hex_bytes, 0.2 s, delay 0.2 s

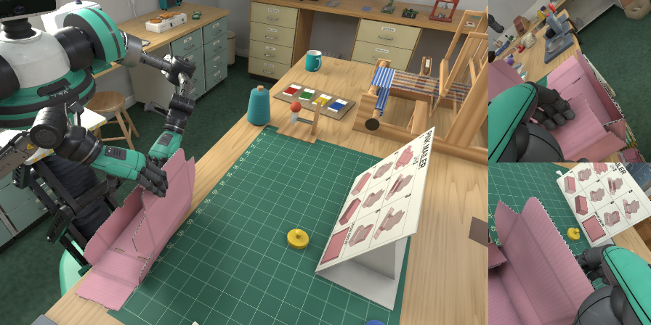R -224 508 510, 5 100 3, 98 -5 21, 90, tips 15 -5 124, 21 100 125, 4 99 125, -12 100 121, -28 99 105. L -232 643 701, -7 98 -17, 35 18 92, 50, tips 15 -14 125, 21 -79 125, 4 -80 125, -12 -80 122, -28 -82 109. Base. Camera 1615, 2 64 77, 100 -3 0

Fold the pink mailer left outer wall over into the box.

86D7528128437F57F6116800800800800800800800800800800800800800800800800800800800800800791800800800800800800800800800800800800800800800800800800
